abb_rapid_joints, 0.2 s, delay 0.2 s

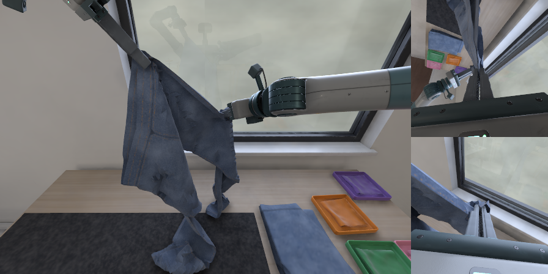R joints 119 40 -109 120 -130 50 78, 704 -76 561, 78 38 -49, 44 -90 0, 5. L joints 156 38 -128 95 145 -60 -13, 592 152 748, 36 -49 -79, 81 59 0, 4. Torso joints 862. Base. Head 0 32. Camera 146 1 810, 85 0 -53, 0 -100 0
T_ROB_R: MoveAbsJ [119.3,39.6,-108.8,120.0,-130.2,49.5,77.7], vmax, fine, tool0;
T_ROB_R: g_MoveTo 4.8;
T_ROB_L: MoveAbsJ [155.7,38.3,-128.2,95.2,144.9,-60.3,-12.8], vmax, fine, tool0;
T_ROB_L: g_MoveTo 3.7;
Set_torso [862.3];
Set_base [0.0,0.0,0.0];
Set_head [0.0,31.6];

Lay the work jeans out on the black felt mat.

T_ROB_R: MoveAbsJ [119.4,39.3,-109.2,119.5,-129.4,49.7,77.2], vmax, fine, tool0;
T_ROB_R: g_MoveTo 39.8;
T_ROB_L: MoveAbsJ [156.0,38.7,-128.1,95.4,144.8,-60.0,-12.7], vmax, fine, tool0;
T_ROB_L: g_MoveTo 0.0;
Set_base [0.0,-0.1,0.0];
Set_head [0.0,31.7];
